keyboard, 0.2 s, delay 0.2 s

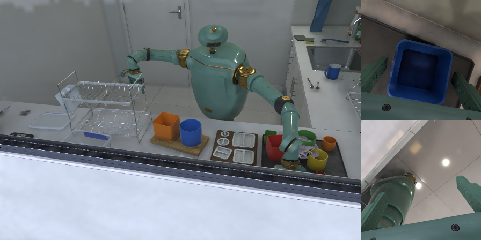R -347 863 1620, 0 100 0, -71 0 70, 110. L 381 931 747, -4 90 -44, -100 0 9, 104. Base. Camera 994, -4 57 82, 100 7 0

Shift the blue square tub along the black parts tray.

L> f1
